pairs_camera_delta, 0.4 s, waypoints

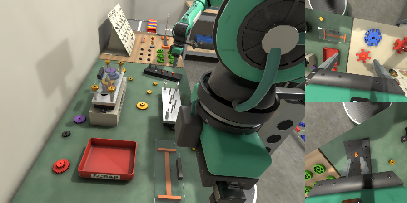R 136 -224 1071, -10 78 62, -31 57 -76, 25. L 63 105 254, -10 78 62, -2 62 -78, 110. Base. Camera 552, 10 -78 -62

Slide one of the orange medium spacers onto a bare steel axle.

R: position x=-3 y=+25 z=+20 rotation rx=+0.1 ry=-0.1 rz=+0.0 | L: position x=+0 y=+0 z=+0 rotation rx=+0.0 ry=+0.0 rz=+0.0
